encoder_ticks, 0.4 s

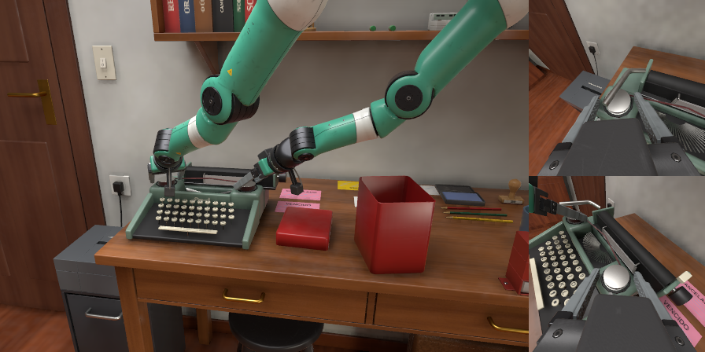R joints -51 29 39 -51 -29 65, 418 176 109, 73 31 -61, 39 -92 0, 64. L joints 28 32 34 55 -28 -71, 538 379 109, 80 -1 -60, -2 -100 0, 64. Torso joints 386. Base. Camera -509 477 497, 87 -33 -36, -36 -93 -1
1465,2382,2492,1468,1720,2788,64,2367,2411,2436,2678,1728,1243,64,386,0,0,2048

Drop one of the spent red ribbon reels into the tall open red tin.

1465,2380,2499,1476,1717,2778,24,2367,2412,2435,2677,1728,1244,24,386,0,0,2048
